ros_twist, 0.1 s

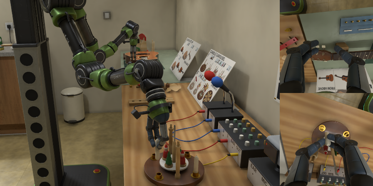R 457 -729 135, 0 1 -100, -34 94 1, 3, tips 0 -10 145, 12 10 146, -12 9 146. L 443 538 174, 0 0 -100, 17 99 0, 40, tips 0 29 146, 12 -28 147, -12 -28 147. Base. Camera 353 -1539 576, 6 95 -31, 100 -7 -2

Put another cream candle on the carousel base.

right_twist: {linear: {x: -0.003, y: -0.016, z: -0.083}, angular: {x: 0.00, y: 0.00, z: 0.00}}
right_gripper: {position: 0.000}
right_thumb: {thumb_x: 0.000, thumb_y: 0.000, thumb_z: 0.000}
right_index: {index_x: 0.000, index_y: 0.000, index_z: 0.000}
right_middle: {middle_x: 0.000, middle_y: 0.000, middle_z: 0.000}
left_twist: {linear: {x: 0.000, y: 0.000, z: 0.000}, angular: {x: 0.00, y: 0.00, z: 0.00}}
left_gripper: {position: 0.040}
left_thumb: {thumb_x: 0.000, thumb_y: 0.000, thumb_z: 0.000}
left_index: {index_x: 0.000, index_y: 0.000, index_z: 0.000}
left_middle: {middle_x: 0.000, middle_y: 0.000, middle_z: 0.000}
cmd_vel: {linear: {x: 0.000, y: 0.000}, angular: {z: 0.00}}
